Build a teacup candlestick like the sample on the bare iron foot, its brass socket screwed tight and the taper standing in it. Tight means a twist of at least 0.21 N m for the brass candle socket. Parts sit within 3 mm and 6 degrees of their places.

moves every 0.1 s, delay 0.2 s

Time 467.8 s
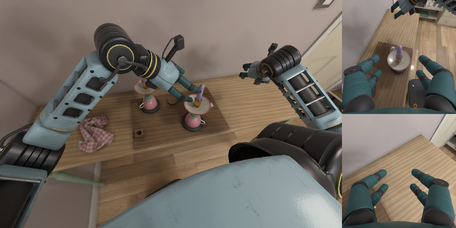C556 R592592368528571565592500461050t518467631i519533631m481533631r481467631e610581270 L510569326565568532545500410080t519548631i519452631m481452631r481548631e421572271

hold
hold
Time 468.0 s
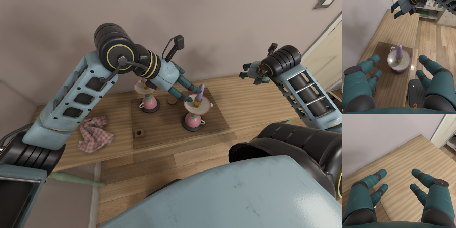C556 R592592368528571565592500461050t518467631i519533631m481533631r481467631e610581270 L510569326565568532545500410080t519548631i519452631m481452631r481548631e421572271

done
